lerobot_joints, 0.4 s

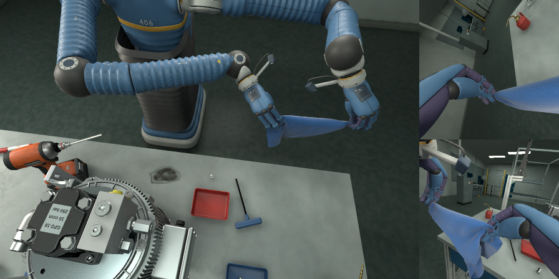R joints 102 -16 -92 95 21 -71 127, 525 565 209, 18 68 -71, 93 11 35, 0, tips 10 35 144, 21 45 143, 6 49 144, -10 42 138. L joints 138 102 -109 118 47 -89 38, 524 777 244, -6 33 -94, -84 -53 -14, 0, tips 6 -38 142, 18 -45 143, 7 -50 147, -10 -42 138. Torso joints 204. Camera 955 380 837, -46 -5 -88, -13 99 1
{"right_j1.pos": 101.6, "right_j2.pos": -16.2, "right_j3.pos": -92.1, "right_j4.pos": 95.4, "right_j5.pos": 21.2, "right_j6.pos": -70.8, "right_j7.pos": 126.7, "right_grip.pos": 0, "right_thumb_x.pos": 10.3, "right_thumb_y.pos": 35.4, "right_thumb_z.pos": 143.8, "right_index_x.pos": 20.9, "right_index_y.pos": 44.6, "right_index_z.pos": 143.3, "right_middle_x.pos": 5.6, "right_middle_y.pos": 49.1, "right_middle_z.pos": 144.3, "right_ring_x.pos": -10.3, "right_ring_y.pos": 41.7, "right_ring_z.pos": 137.7, "left_j1.pos": 138.2, "left_j2.pos": 101.6, "left_j3.pos": -108.8, "left_j4.pos": 118.2, "left_j5.pos": 47.5, "left_j6.pos": -89.0, "left_j7.pos": 38.0, "left_grip.pos": 0, "left_thumb_x.pos": 6.5, "left_thumb_y.pos": -38.1, "left_thumb_z.pos": 142.2, "left_index_x.pos": 18.3, "left_index_y.pos": -45.4, "left_index_z.pos": 142.8, "left_middle_x.pos": 6.6, "left_middle_y.pos": -50.3, "left_middle_z.pos": 147.1, "left_ring_x.pos": -10.4, "left_ring_y.pos": -42.1, "left_ring_z.pos": 137.6, "t1.pos": 204.5}

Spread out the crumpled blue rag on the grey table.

{"right_j1.pos": 94.4, "right_j2.pos": -16.3, "right_j3.pos": -91.9, "right_j4.pos": 95.8, "right_j5.pos": 15.3, "right_j6.pos": -72.4, "right_j7.pos": 123.9, "right_grip.pos": 0, "right_thumb_x.pos": 17.0, "right_thumb_y.pos": 65.5, "right_thumb_z.pos": 138.9, "right_index_x.pos": 18.1, "right_index_y.pos": 26.4, "right_index_z.pos": 133.2, "right_middle_x.pos": 4.9, "right_middle_y.pos": 36.1, "right_middle_z.pos": 137.6, "right_ring_x.pos": -10.3, "right_ring_y.pos": 41.9, "right_ring_z.pos": 137.7, "left_j1.pos": 138.9, "left_j2.pos": 104.4, "left_j3.pos": -110.5, "left_j4.pos": 117.5, "left_j5.pos": 51.7, "left_j6.pos": -87.0, "left_j7.pos": 48.3, "left_grip.pos": 0, "left_thumb_x.pos": 17.7, "left_thumb_y.pos": -69.0, "left_thumb_z.pos": 136.3, "left_index_x.pos": 18.1, "left_index_y.pos": -28.0, "left_index_z.pos": 134.0, "left_middle_x.pos": 5.2, "left_middle_y.pos": -32.5, "left_middle_z.pos": 136.6, "left_ring_x.pos": -10.4, "left_ring_y.pos": -42.8, "left_ring_z.pos": 137.6, "t1.pos": 203.3}
